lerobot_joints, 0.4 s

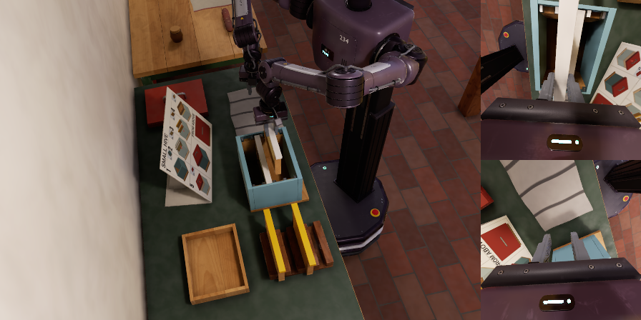R joints 101 81 -118 140 -77 -12 105, 280 -281 242, -1 0 -100, -67 74 0, 35. L joints 111 7 -111 103 -67 16 70, 400 -28 310, 0 0 -100, 90 -44 0, 21. Torso joints 870. Base. Camera 1013 791 1519, -30 -52 -80, -80 60 -9
{"right_j1.pos": 100.6, "right_j2.pos": 80.7, "right_j3.pos": -118.5, "right_j4.pos": 139.9, "right_j5.pos": -77.1, "right_j6.pos": -12.4, "right_j7.pos": 105.4, "right_grip.pos": 32, "left_j1.pos": 111.2, "left_j2.pos": 6.9, "left_j3.pos": -111.2, "left_j4.pos": 103.4, "left_j5.pos": -67.1, "left_j6.pos": 16.2, "left_j7.pos": 69.5, "left_grip.pos": 19, "t1.pos": 870.0, "forward.pos": 0.0, "left.pos": 0.0, "turn_left.pos": 0.0}

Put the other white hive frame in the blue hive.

{"right_j1.pos": 100.6, "right_j2.pos": 80.7, "right_j3.pos": -118.5, "right_j4.pos": 139.9, "right_j5.pos": -77.1, "right_j6.pos": -12.4, "right_j7.pos": 105.4, "right_grip.pos": 32, "left_j1.pos": 102.7, "left_j2.pos": 4.3, "left_j3.pos": -117.1, "left_j4.pos": 99.9, "left_j5.pos": -62.2, "left_j6.pos": 7.6, "left_j7.pos": 67.7, "left_grip.pos": 0, "t1.pos": 869.9, "forward.pos": 0.2, "left.pos": 0.1, "turn_left.pos": 0.0}
